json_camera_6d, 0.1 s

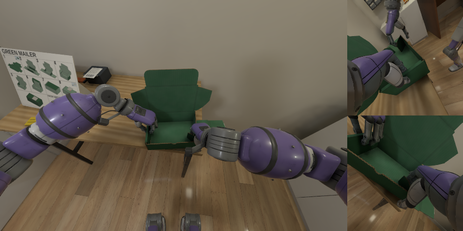R 93 113 492, 0 64 77, -12 -76 64, 53, tips 15 13 124, 21 82 125, 4 81 125, -12 81 121. L -110 68 517, 0 61 79, -100 -2 2, 3, tips 15 -34 124, 20 -53 125, 5 -52 124, -12 -51 122. Base. Head 0 52. Camera 1306, 0 -62 -79
{"right": {"position": [0.093, 0.113, 0.492], "rotation": [-0.993, 0.090, -0.073, -0.116, -0.762, 0.637], "gripper": 0.053, "thumb": [0.015, 0.013, 0.124], "index": [0.021, 0.082, 0.125], "middle": [0.004, 0.081, 0.125], "ring": [-0.012, 0.081, 0.121]}, "left": {"position": [-0.110, 0.068, 0.517], "rotation": [-0.031, 0.789, -0.613, -1.000, -0.025, 0.019], "gripper": 0.003, "thumb": [0.015, -0.034, 0.124], "index": [0.020, -0.053, 0.125], "middle": [0.005, -0.052, 0.124], "ring": [-0.012, -0.051, 0.122]}, "base": [0.000, 0.000, 0.000], "head": [-0.001, 0.908]}

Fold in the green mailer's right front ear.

{"right": {"position": [0.085, 0.118, 0.492], "rotation": [-0.995, 0.077, -0.062, -0.098, -0.769, 0.631], "gripper": 0.046, "thumb": [0.015, 0.018, 0.124], "index": [0.020, 0.082, 0.125], "middle": [0.004, 0.076, 0.125], "ring": [-0.012, 0.077, 0.121]}, "left": {"position": [-0.110, 0.072, 0.521], "rotation": [-0.032, 0.786, -0.617, -0.999, -0.026, 0.019], "gripper": 0.000, "thumb": [0.016, -0.074, 0.103], "index": [0.019, -0.031, 0.113], "middle": [0.005, -0.036, 0.115], "ring": [-0.012, -0.049, 0.120]}, "base": [0.000, 0.000, 0.000], "head": [0.000, 0.907]}
